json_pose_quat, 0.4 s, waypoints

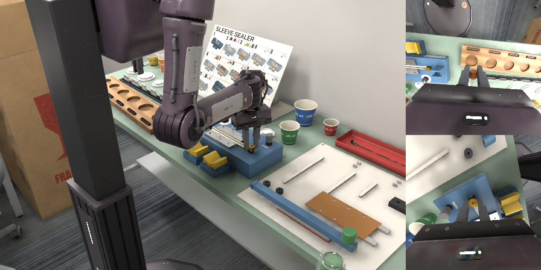R 328 -157 82, 0 -1 -100, -91 42 0, 21. L 249 295 233, 0 0 -100, 5 100 0, 17. Base. Camera -479 -870 779, 56 65 -52, 73 -68 -6
{"right": {"position": [0.328, -0.157, 0.082], "rotation": [0.004, 0.537, -0.843, 0.004], "gripper": 0.021}, "left": {"position": [0.249, 0.295, 0.233], "rotation": [0.002, -0.027, -1.000, 0.002], "gripper": 0.017}, "base": [0.000, 0.000, 0.000]}

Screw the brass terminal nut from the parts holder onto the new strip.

{"right": {"position": [0.329, -0.158, 0.083], "rotation": [0.002, 0.377, -0.926, 0.003], "gripper": 0.000}, "left": {"gripper": 0.000}}
